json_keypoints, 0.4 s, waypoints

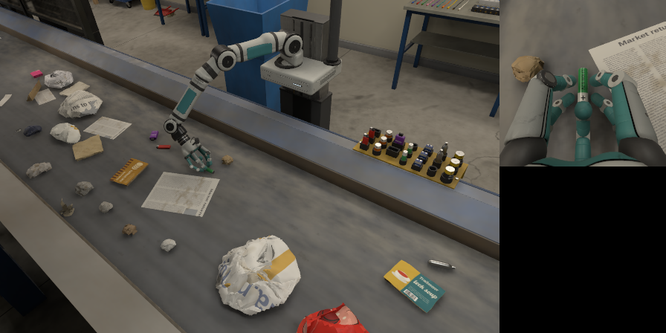R 676 -60 22, -3 72 -69, 61 -54 -58, 33, tips 0 -30 147, 30 -10 146, 13 18 147, 13 -17 93, -21 -7 147. Base. Camera 1474 1055 1189, -53 -53 -66, -65 75 -8
{"arm": {"points": [679.5, -146.8, 105.1, 660.0, -45.9, 37.7, 692.4, -74.5, 6.5], "thumb": [0.0, -30.4, 146.8], "index": [29.6, -9.6, 146.4], "middle": [13.3, 18.2, 146.9], "ring": [12.8, -16.7, 93.2], "little": [-21.2, -6.8, 146.8]}, "base": [0.0, 0.0, 0.000]}

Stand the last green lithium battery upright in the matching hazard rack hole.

{"arm": {"points": [679.8, -146.7, 101.9, 660.6, -46.2, 34.1, 692.3, -74.1, 3.7], "thumb": [0.0, -30.2, 146.2], "index": [29.3, -9.4, 146.2], "middle": [11.3, 15.6, 146.9], "ring": [12.6, -16.9, 93.7], "little": [-18.1, -5.8, 146.8]}, "base": [0.0, -0.3, 0.000]}
